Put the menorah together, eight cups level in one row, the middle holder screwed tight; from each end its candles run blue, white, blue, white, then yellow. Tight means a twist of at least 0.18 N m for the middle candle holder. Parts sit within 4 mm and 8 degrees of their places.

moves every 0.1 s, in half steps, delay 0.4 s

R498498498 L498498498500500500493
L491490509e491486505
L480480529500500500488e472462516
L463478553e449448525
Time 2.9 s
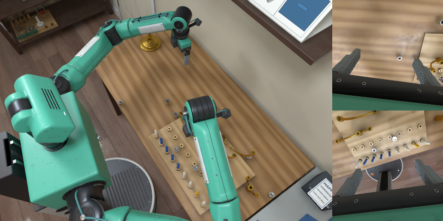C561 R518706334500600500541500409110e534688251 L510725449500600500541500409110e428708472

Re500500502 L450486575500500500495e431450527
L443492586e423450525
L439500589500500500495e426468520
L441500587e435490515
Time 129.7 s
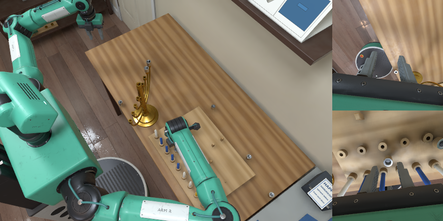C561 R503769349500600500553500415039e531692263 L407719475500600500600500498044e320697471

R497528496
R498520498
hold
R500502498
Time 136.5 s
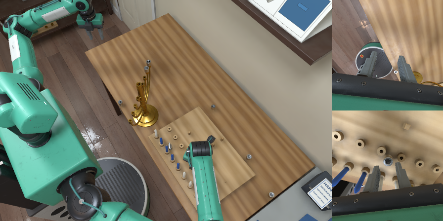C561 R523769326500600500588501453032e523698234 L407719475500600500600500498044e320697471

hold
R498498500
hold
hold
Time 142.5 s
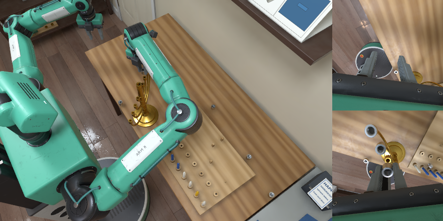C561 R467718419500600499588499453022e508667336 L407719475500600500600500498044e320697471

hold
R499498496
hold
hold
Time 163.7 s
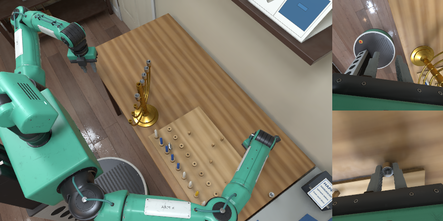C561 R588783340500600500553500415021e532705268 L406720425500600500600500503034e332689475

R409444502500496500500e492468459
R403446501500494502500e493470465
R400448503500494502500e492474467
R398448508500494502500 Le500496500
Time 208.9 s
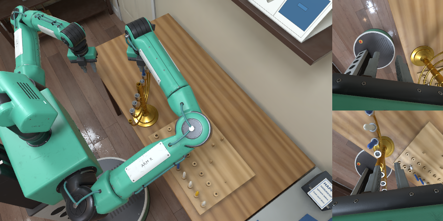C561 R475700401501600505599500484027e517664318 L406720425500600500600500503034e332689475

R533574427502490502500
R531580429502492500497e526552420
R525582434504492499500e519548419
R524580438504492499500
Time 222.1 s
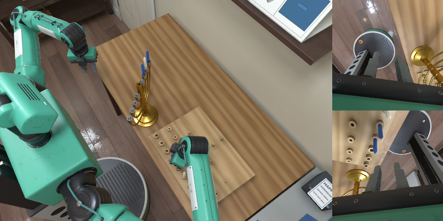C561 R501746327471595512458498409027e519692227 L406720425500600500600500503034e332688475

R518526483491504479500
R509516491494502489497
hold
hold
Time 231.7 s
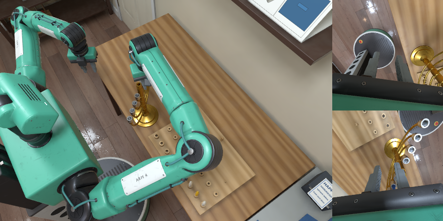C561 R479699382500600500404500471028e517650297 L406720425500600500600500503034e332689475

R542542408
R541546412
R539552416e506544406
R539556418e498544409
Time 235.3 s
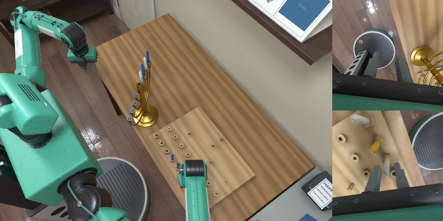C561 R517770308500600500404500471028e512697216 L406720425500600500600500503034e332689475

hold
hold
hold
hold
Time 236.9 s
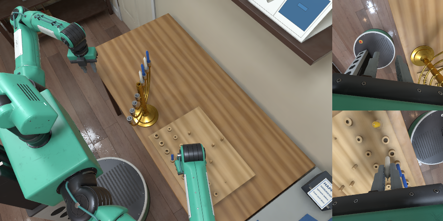C561 R514749321500600500404500471011e519688229 L406720425500600500600500503034e332689475

R465448581
R460448580
R454446579
R453444573e498456587
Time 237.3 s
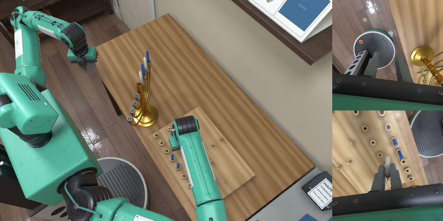C561 R508738341500600499404500471011e526678250 L406720425500600500600500503034e332689475

R450442567e491452582
R444444564e487458580
R439448559e482462579
R435450557e478462578
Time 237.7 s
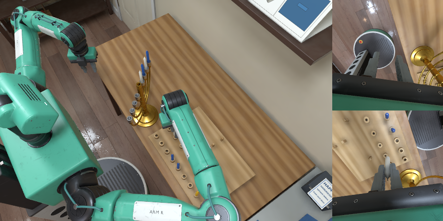C561 R499726358500600499404500471011e527669270 L406720425500600500600500503034e332689475

R433450557
R429452556
R427452554
R426458550
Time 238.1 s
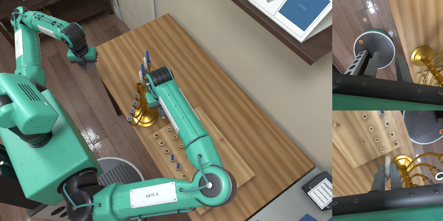C561 R486714372500600499404500471011e523659288 L406720425500600500600500503034e332689475

R429464546
R446482535e469478553
R465498523
R485502508
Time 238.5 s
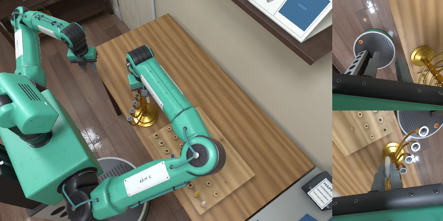C561 R470704385500600499404500471011e516652305 L406720425500600500600500503034e332689475

R496500499
hold
hold
hold
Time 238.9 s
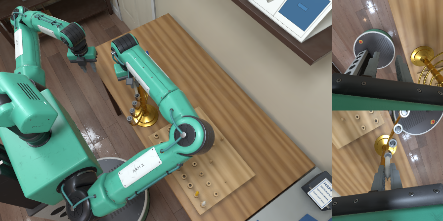C561 R461703391500600499404500471011e511649313 L406720425500600500600500503034e332689475

R500498498
hold
R501498496
hold
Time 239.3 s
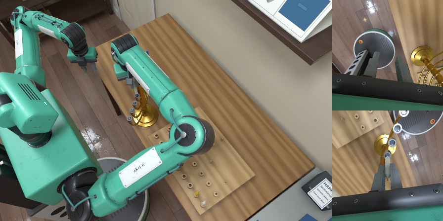C561 R461703391500600500404500471011e511649313 L406720425500600500600500503034e332689475

hold
hold
R497516496
R497530496
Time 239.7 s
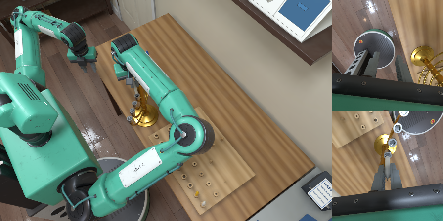C561 R461703391500600500404500471011e511649313 L406720425500600500600500503034e332689475

R497532496
R497526496
R497514496
hold
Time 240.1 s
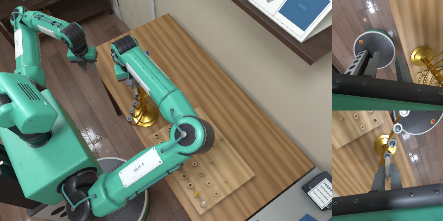C561 R461706391500600500404500471011e512650313 L406720425500600500600500503034e332689475

R499498496
hold
hold
hold
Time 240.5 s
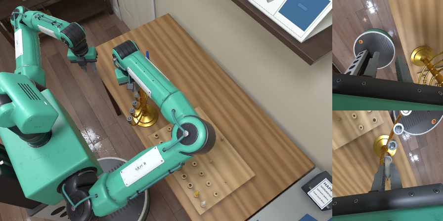C561 R461710391500600500404500471011e512652314 L406720425500600500600500503034e332689475

R499504496
R500508498500500500514
R500506498500500500513
hold
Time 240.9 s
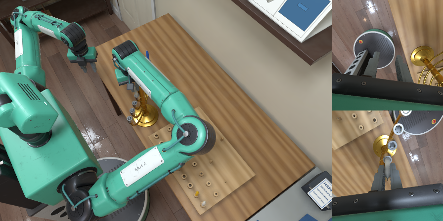C561 R461710391500600500404500471011e512652314 L406720425500600500600500503034e332689475

hold
R499494496
R499472496
R499448496
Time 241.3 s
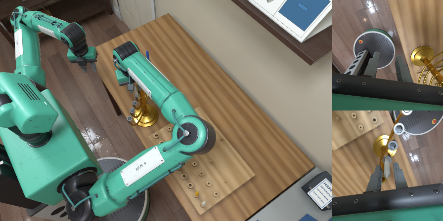C561 R461711391500600500404500471024e513652314 L406720425500600500600500503034e332689475

R501434494
R505436489500500500504
R520458471
R536484449e519498445
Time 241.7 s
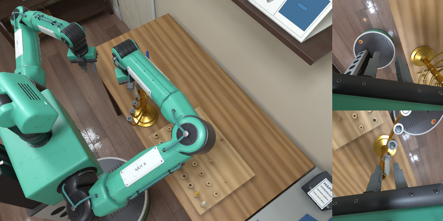C561 R461706391500600500404500471024e512650313 L406720425500600500600500503034e332689475

R547506429
R552522418
R552538420
R549550427
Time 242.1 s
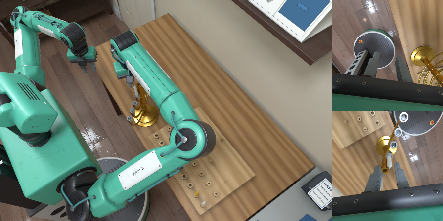C561 R466697384500600500404500471028e513647305 L406720425500600500600500503034e332689475

R546558433
R544562436e525542428
R542568436e521544429
R538574438e519550431
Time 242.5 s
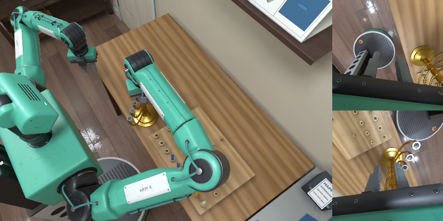C561 R478706367500600500404500471028e521654287 L406720425500600500600500503034e332689475

R537580445e516552439
R536582451
R532584451
R530586452
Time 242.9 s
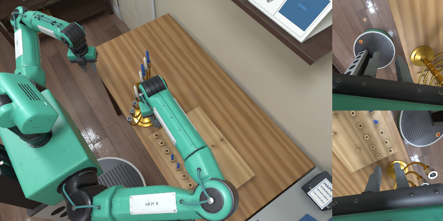C561 R486720356500600500404500471028e526665272 L406720425500600500600500503034e332689475

R530586452
R526582456e500544452
R518568465
R510550481502500498500
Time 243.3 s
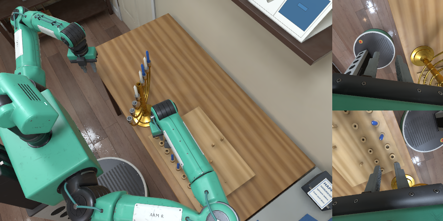C561 R493739345499600500404499471028e528677259 L406720425500600500600500503034e332689475

R505528491
R501508496
hold
hold
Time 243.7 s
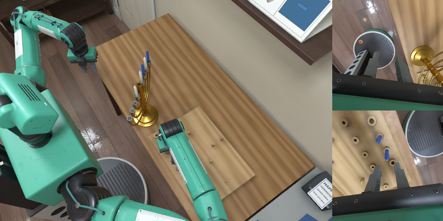C561 R498755338500600500404500471028e528685251 L406720425500600500600500503034e332689475

R498520500
R498544500
R498552500498500500500
R498548500
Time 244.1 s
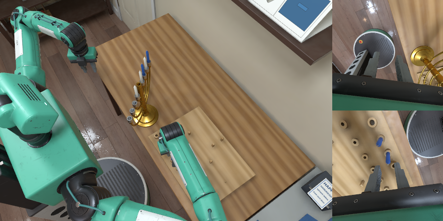C561 R498756338500600500404500471028e528686251 L406720425500600500600500503034e332689475

R498538498e505514505
R498526498e503506506
R498512498
hold
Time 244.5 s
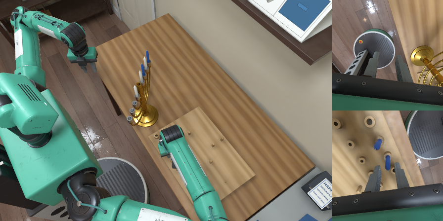C561 R498766338500600499404500471028e529691253 L406720425500600500600500503034e332689475

hold
R500498498500500500472
hold
hold
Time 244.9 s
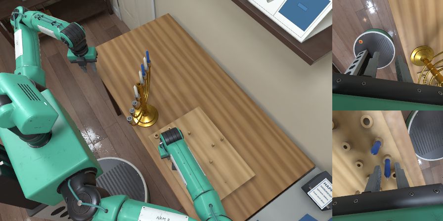C561 R498770338500600499404500471028e530692254 L406720425500600500600500503034e332689475

hold
hold
hold
R498478500
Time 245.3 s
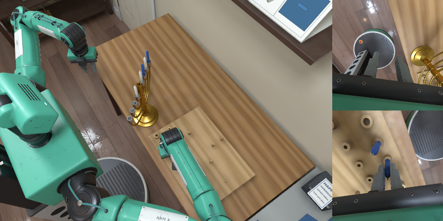C561 R498770338500600499404500471010e529692254 L406720425500600500600500503034e332689475

R498456500
R492438503
R485428510
R477416521e499454526
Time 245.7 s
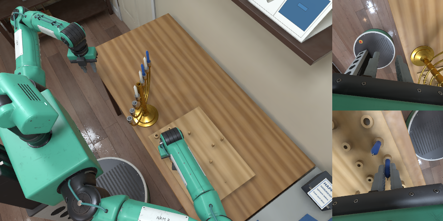C561 R498768338500600499404500471010e529691254 L406720425500600500600500503034e332689475

R468408533e500446542
R465406537e498446547
R463408539e497448551
R463410539e495450551
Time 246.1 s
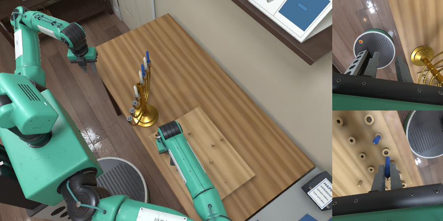C561 R494750342500600499404500471010e529684256 L406720425500600500600500503034e332689475

R461412540e491446552
R461414542e485446556
R459416544e484448559
R458422546e480452561
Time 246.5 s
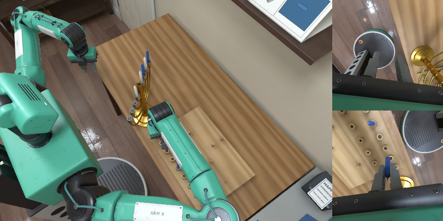C561 R487732350500600499404500471010e528672267 L406720425500600500600500503034e332689475

R454428551e477452566
R449436557
R444444562
R438456567
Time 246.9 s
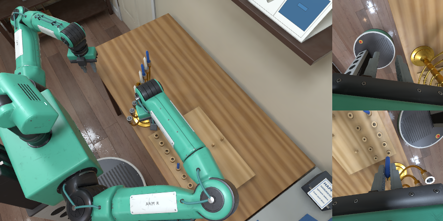C561 R479714360500600499404500471010e524659279 L406720425500600500600500503034e332689475

R440470565
R454492549e472484562
R472510530e483496541
R489512510e495502521
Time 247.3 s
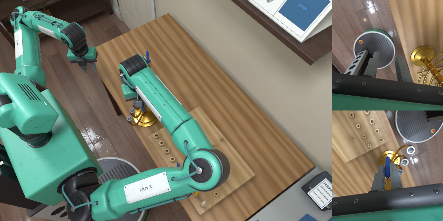C561 R466702374500600499404500471010e517650297 L406720425500600500600500503034e332689475

hold
R499500496
hold
hold
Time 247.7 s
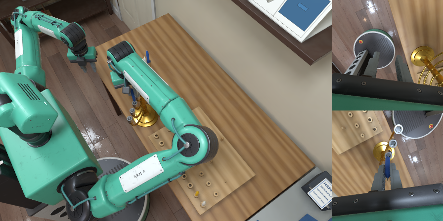C561 R459702382500600499404500471010e513648306 L406720425500600500600500503034e332689475

hold
R499512496
R499528494
R499532494
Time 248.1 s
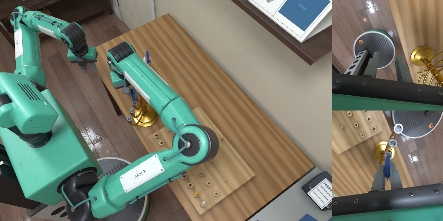C561 R459702382500600499404500471010e513648307 L406720425500600500600500503034e332689475

R499526496
R497514496
R497504496
hold
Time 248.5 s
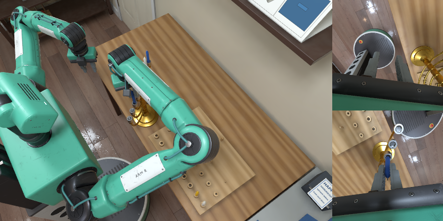C561 R459707382500600499404500471010e514650307 L406720425500600500600500503034e332689475

hold
R499504496
R497508496500500500514
R497506496
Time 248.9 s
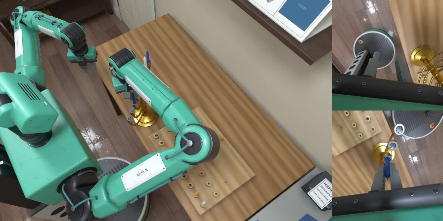C561 R459709382500600499404500471010e514651308 L406720425500600500600500503034e332689475

hold
hold
hold
hold
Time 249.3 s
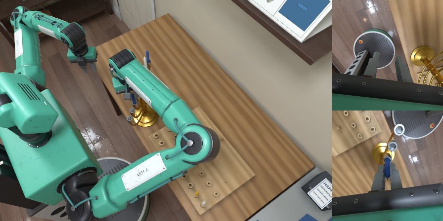C561 R459711382500600499404500471010e515651308 L406720425500600500600500503034e332689475

hold
hold
R500494498
R500470498
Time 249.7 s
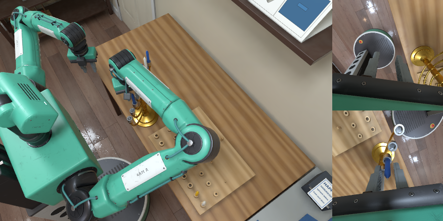C561 R459711382500600499404500471024e515651308 L406720425500600500600500503034e332689475

R497444496
R497436494
R500442488
R513468464500496500500e505492463
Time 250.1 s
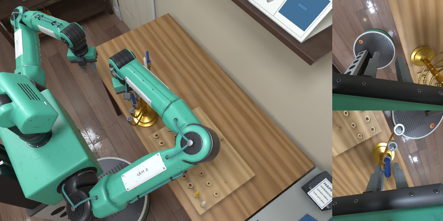C561 R459708382500600499404500471024e514651308 L406720425500600500600500503034e332689475

R526496436500494500500e522506439
R535522413500494500500e534522421
R537536402500494500500e536534410
R535542402500494500500e534540407
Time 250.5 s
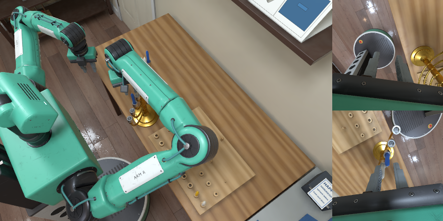C561 R460697379500600499405500470024e513647303 L406720425500600500600500503034e332689475

R532544407498494500505e530544407
R534544409498494500500e523548404
R540544410e516552397
R543544412500496500500e510556394
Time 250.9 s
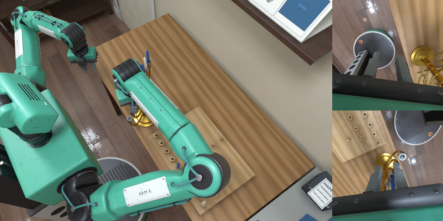C561 R469705357500600500406500465024e521653283 L406719425500600500600500503034e332689475

R545546411500494500500e502560393
R549546413500494500500e493564388
R553546416498494500503e485568387
R560546419498494500500e473568389
